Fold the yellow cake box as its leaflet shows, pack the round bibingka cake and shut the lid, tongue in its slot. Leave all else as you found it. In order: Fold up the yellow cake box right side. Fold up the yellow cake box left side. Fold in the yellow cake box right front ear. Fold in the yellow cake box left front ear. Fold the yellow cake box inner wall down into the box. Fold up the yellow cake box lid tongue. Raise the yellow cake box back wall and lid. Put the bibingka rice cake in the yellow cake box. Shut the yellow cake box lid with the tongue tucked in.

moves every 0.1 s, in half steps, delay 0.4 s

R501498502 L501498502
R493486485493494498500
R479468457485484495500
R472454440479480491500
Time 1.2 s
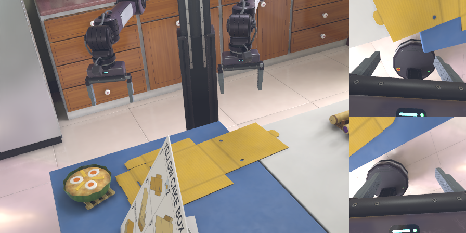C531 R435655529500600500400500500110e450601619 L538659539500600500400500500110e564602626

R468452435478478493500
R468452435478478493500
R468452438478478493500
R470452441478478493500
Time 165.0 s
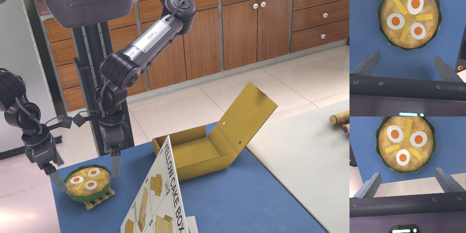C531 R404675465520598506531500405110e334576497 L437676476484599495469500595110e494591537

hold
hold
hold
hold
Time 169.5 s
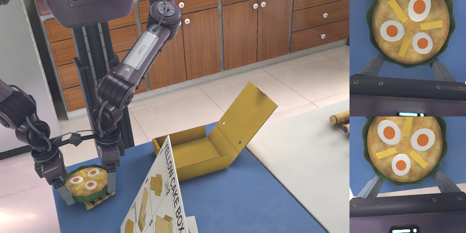C531 R407688466519598506531500405100e339582496 L433688474484599495469500595092e482594537

L497496503498500501496
L494496502
L494496502
hold
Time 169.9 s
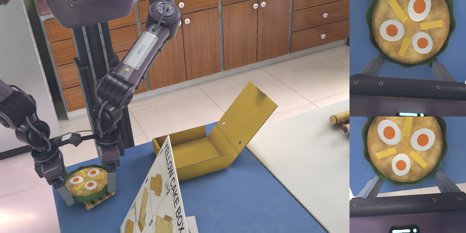C531 R407688466519598506531500405100e339582496 L433688474484599495469500595090e482594537

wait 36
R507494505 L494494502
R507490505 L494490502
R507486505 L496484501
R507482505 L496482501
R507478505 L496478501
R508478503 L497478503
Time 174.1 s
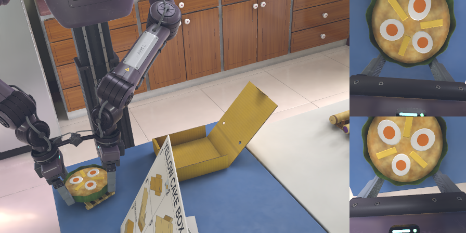C531 R406688466519598506531500405099e339582496 L433688475484599495469500595087e482594537

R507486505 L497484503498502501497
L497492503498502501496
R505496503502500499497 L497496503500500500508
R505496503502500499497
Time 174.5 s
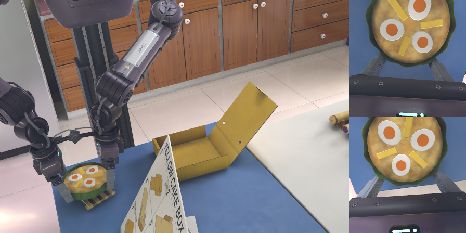C531 R406685466519598506531500405101e338580496 L433686474484599495469500595087e484594537

hold
L495496504498500501497
R507496505499500498496
R507496505499500498508
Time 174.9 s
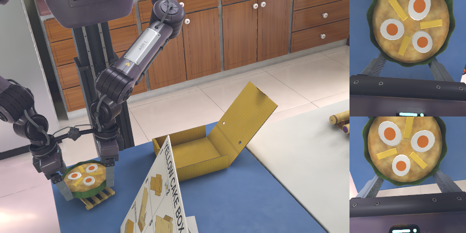C531 R407684466519598506531500405102e338580496 L433684474484599495469500595086e484593537

hold
L494496502
hold
hold
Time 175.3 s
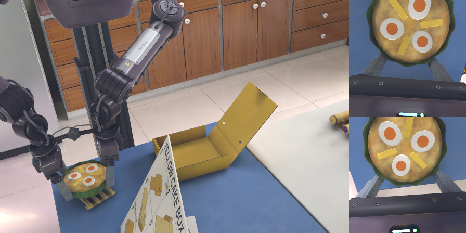C531 R406684466519598506531500405102e338580496 L433684474484599495469500595084e485593537

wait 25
R510488505 L498486504
R514478507 L501476504
R519472510 L507472508
R526470512 L513470509
R534470515 L520470511e530488501
R541474517 L529474515
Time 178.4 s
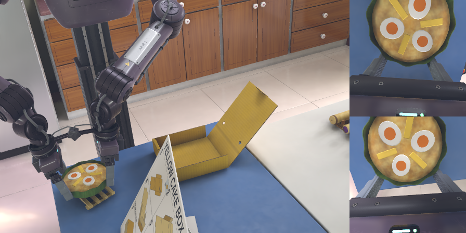C531 R407683466519598506531500405102e337579496 L433683475484599495469500595082e485593537

R550480521 L537480518
R556486523 L544486523500500503497
R563490524 L552492524500500503496
R569492528e548506482 L558494527501500502508
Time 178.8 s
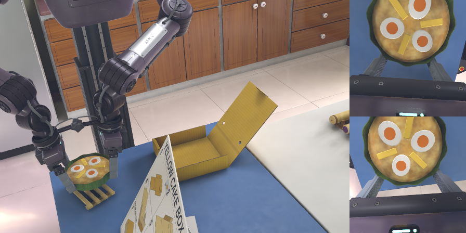C531 R410678468519598506530500405102e338578496 L437678476485599494469500595082e492592537

R573494529 L562496529
R577494531 L563496530498502501497
R577496531 L563498530
R577496531 L563498530
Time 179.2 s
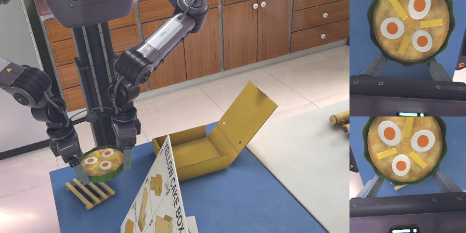C531 R421675472519598506531500405102e344580493 L447675480484599494469501595082e503592541

R576496532 L562498529501500502500
R576496532 L562496529
R577496531 L562496529
R577494531 L560498527
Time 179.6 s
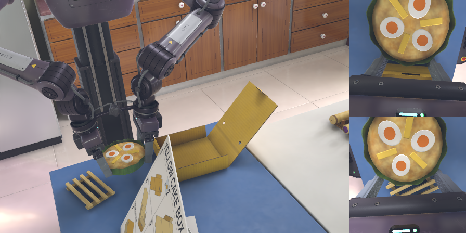C531 R435675477519598506530500405102e354582490 L462675486484599494469501595080e516592549

R577494531 L560498527
R576494532e571502505 L558498527
R574496531 L558498527
R573496529 L556498525
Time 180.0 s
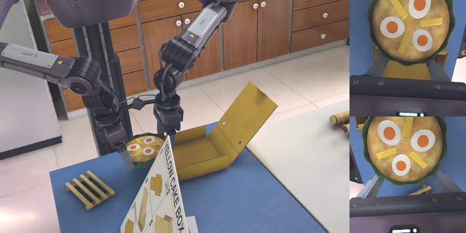C531 R450675483519598506531500405102e367585490 L477675492484599495468500595077e526591557

R567496529 L549500523
R559496526 L542500522
R551498522 L534500518
R545500519 L529502515
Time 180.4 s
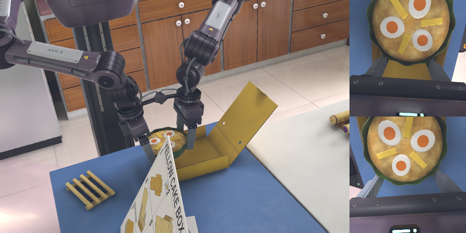C531 R465675489519598506531500405102e381586491 L492675498484599495468500595077e533589566

R536504517 L520506511e508492506
R527506513 L511510509
R519510510 L502514506
R511512506 L497516503
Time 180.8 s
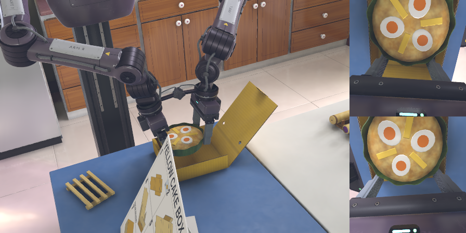C531 R477676494519598506531500405102e393587494 L504676503484599495468500595077e538587573

R508508506 L491510502
hold
hold
hold
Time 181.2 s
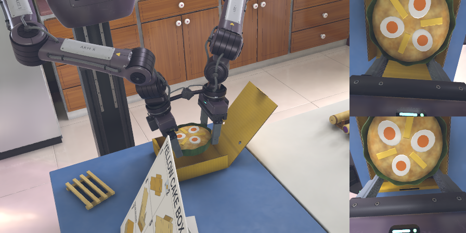C531 R481678496519598506531500405102e398588496 L509678504484599494468500595077e540586576

R503508503 L489510499
R503520503 L487524498
R501528502 L486530499
R503528503 L486530499
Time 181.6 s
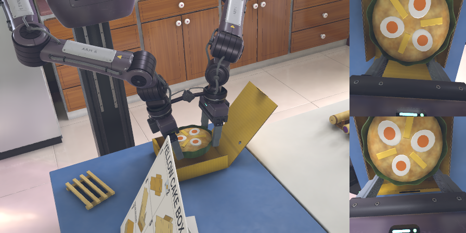C531 R482680496519598506531500405102e398589497 L509680505484599495468500595077e539587576

R501526504 L487528500
R504522505500500497500 L489524502
R505516503 L490520501
R504512505 L490516501
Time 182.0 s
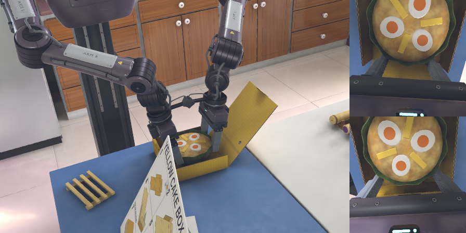C531 R481685495519598506531500405102e399591498 L508685504484599495468500595077e538589575

R504506505 L490510501
R504504505 L489506499
hold
hold
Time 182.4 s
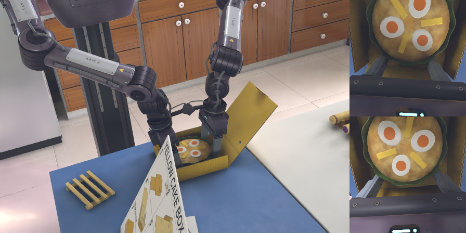C531 R481691495519598506531500405102e400593500 L508691504484599495468500595077e536591574

hold
hold
R504500505500500500514 L489500499498502501527
hold
hold
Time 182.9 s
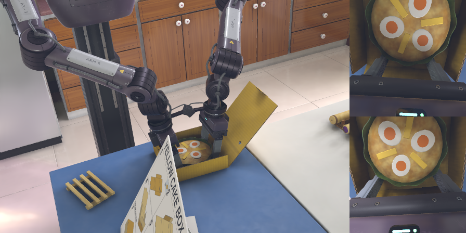C531 R481691496519598506531500405102e400593500 L508692504484599495468500595077e536592573

R504500505500500497500
hold
hold
hold
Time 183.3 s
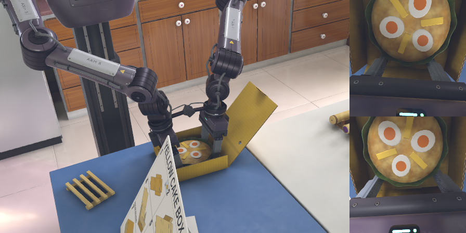C531 R482691496519598506531500405102e401593501 L508692504484599494468500595085e536592574

R496498501
hold
hold
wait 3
R494498500 L494498500
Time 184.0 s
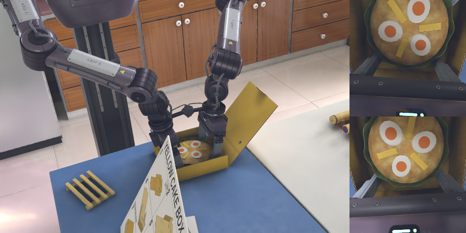C531 R482692496520598506531500405110e400594501 L507692504483598494469500595104e536592573

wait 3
R497500503 L501480504
R497504503 L505460506500498500500
R496506501 L504436507497486505500
R496506501 L498422513494474511495
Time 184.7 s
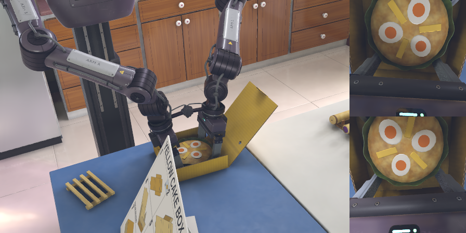C531 R482692496520598506531500405110e400594501 L507692504483598494469500595104e535592573

R496504501 L492436528492470512500
R496506501 L484462543492468515491
L480480554492468515500
L479486558492468515487
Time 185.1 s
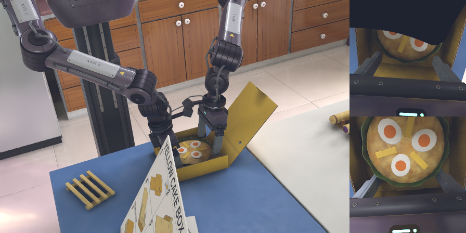C531 R482693496520598506531500405110e400594501 L508686505483598494467500594104e539589577

L479490558491468513500
L480492560491468513500
L483494560492468515500
L487496559493468514500
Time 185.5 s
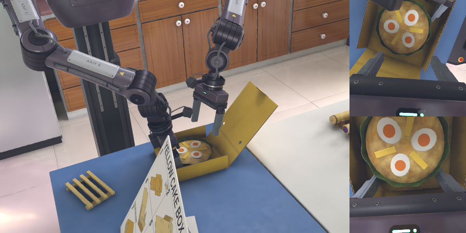C531 R482693496520598506531500405110e400594501 L505674513476595481443502582095e545585593

L494498561492468512500
L503500561491468513500
L513502560491468513500
L523504557491468513500
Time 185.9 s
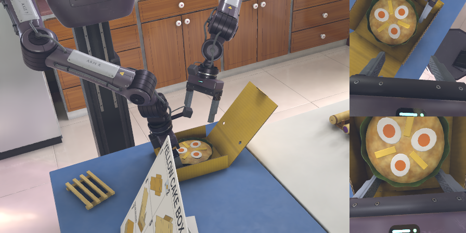C531 R482693496520598506531500405110e400594501 L501673526472591468425500566090e547579611

L532506549491468513500
L540508540491468513500
L550510531491468513500
L557514520491468513500
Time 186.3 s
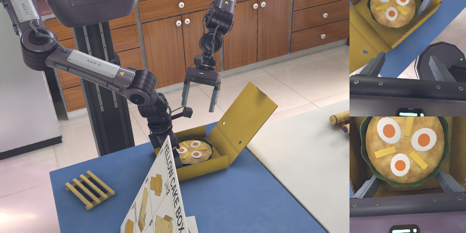C531 R482693496520598506531500405110e400594501 L502673539473586456411495545090e547567624

L562516510491468513500
L566516503491468513500
L565518499492468512500
L566518493492468512500
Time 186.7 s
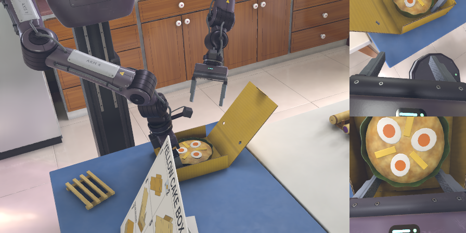C531 R482693496520598506531500405110e400594501 L511675549477580444403488523090e546558629

L562516486491468513500
L555514479492468512500
L548510464492468512500
L539506450492470512500
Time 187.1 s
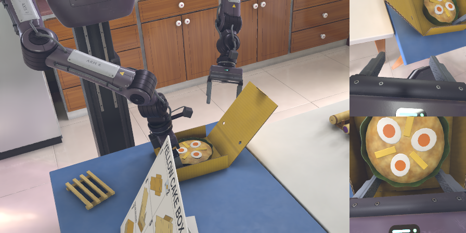C531 R482693496520598506531500405110e400594501 L526679550484573434402478500090e546560629

L530502443495480507500
L521498445
L510496465
hold
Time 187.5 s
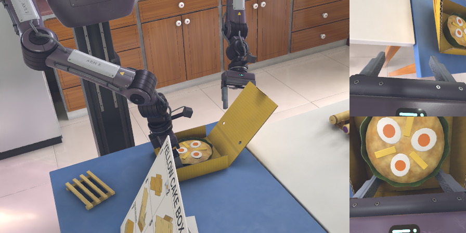C531 R482693496520598506531500405110e400594501 L539682545494568427408468478090e546566627

hold
L498498501
hold
L496496495
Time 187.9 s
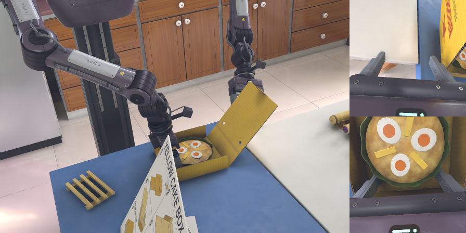C531 R482693496520598507531500405110e400594501 L544683534498566425411464471090e546571625

L492490491
L482476489
L474466491
L464462489
L457464487
